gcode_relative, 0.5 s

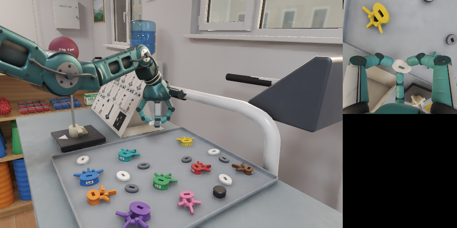R 675 212 939, 1 0 -100, -100 -4 -1, 33, tips 0 -25 136, 22 13 136, -22 13 136. Base. Camera 272 -439 1231, 55 77 -31, 82 -57 4

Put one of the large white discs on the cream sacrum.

G91 G1 X0.1 Y0.1 Z43.8 A0.0 B0.0 C0.0 S18.6
